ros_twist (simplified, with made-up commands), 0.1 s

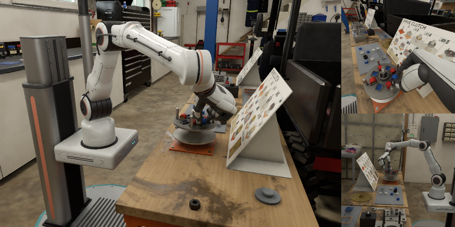R 561 -137 113, -30 40 -87, 76 65 3, 4, tips 22 48 177, 22 83 179, 10 65 89, -14 61 79, -31 59 72. Base. Camera 647 -954 419, -23 91 -33, 97 25 1

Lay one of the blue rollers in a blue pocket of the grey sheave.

twist: {linear: {x: 0.000, y: 0.000, z: 0.000}, angular: {x: 0.00, y: 0.00, z: 0.00}}
gripper: {position: 0.005}
thumb: {thumb_x: 0.000, thumb_y: 0.000, thumb_z: 0.000}
index: {index_x: 0.000, index_y: 0.000, index_z: 0.000}
middle: {middle_x: 0.000, middle_y: 0.000, middle_z: 0.000}
ring: {ring_x: 0.000, ring_y: 0.000, ring_z: 0.000}
little: {little_x: 0.000, little_y: 0.000, little_z: 0.000}
cmd_vel: {linear: {x: 0.000, y: 0.000}, angular: {z: 0.00}}
